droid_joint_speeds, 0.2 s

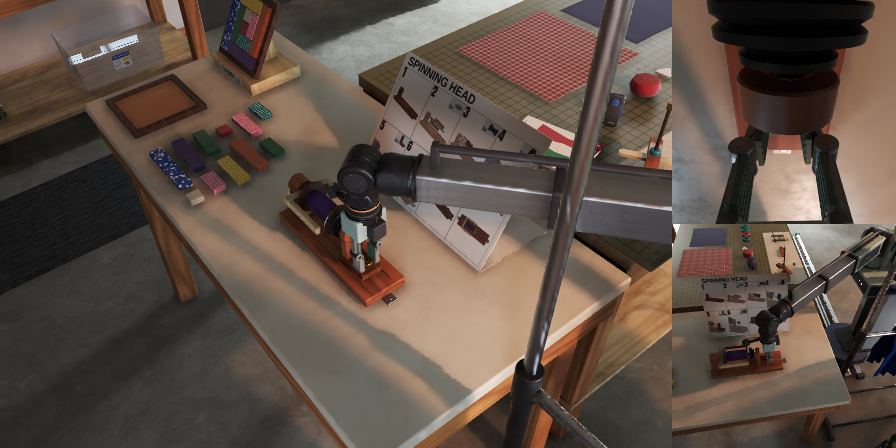R joints -37 89 201 199 0 -89 33, 734 520 57, 0 0 -100, 7 -100 0, 25. Torso joints 655. Camera 8 1016 1011, 62 -37 -70, -57 -82 -7

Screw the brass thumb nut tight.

[0.00, 0.00, 0.001, 0.001, 0.01, -0.01, 2.09, 0.85, 0.000]
